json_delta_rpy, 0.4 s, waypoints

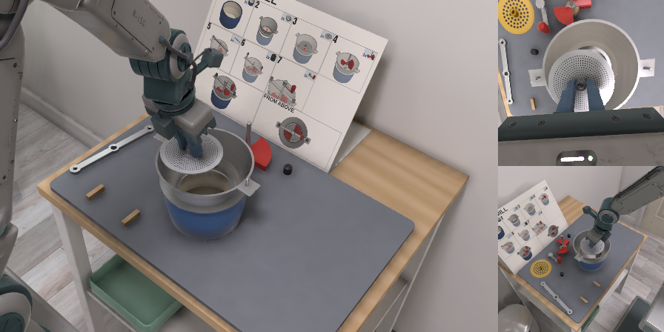R 500 77 190, 25 1 -97, 0 -100 -1, 18. Base. Camera -14 -419 857, 58 41 -71, 62 -78 5

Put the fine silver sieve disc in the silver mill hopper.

{"arm": {"position": {"x": 14.7, "y": -18.5, "z": -54.8}, "rotation": {"roll": -0.1, "pitch": -0.3, "yaw": 0.0}, "grip": 0.00}}
